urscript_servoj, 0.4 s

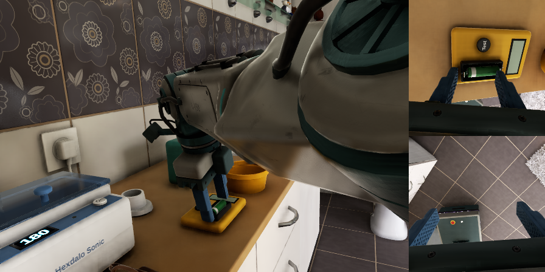R joints 48 0 68 0 -116 0, 725 -239 244, 0 0 -100, 0 -100 0, 110. L joints 1 39 89 51 -79 43, 504 476 44, 20 -20 -96, 67 -68 29, 52. Torso joints 915. Camera 40 615 267, 94 -26 -20, -28 -96 -6
servoj([0.8394, -0.0001, 1.1812, -0.0008, -2.0177, 0.0003]) # right
rq_move(0) # right
servoj([0.0241, 0.6845, 1.5507, 0.8945, -1.3725, 0.7435]) # left
rq_move(134) # left
set_torso([0.915])

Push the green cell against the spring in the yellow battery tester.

servoj([0.8402, 0.0002, 1.1791, -0.0006, -2.0163, 0.0000]) # right
servoj([-0.0137, 0.7224, 1.5500, 1.0001, -1.2758, 0.7168]) # left
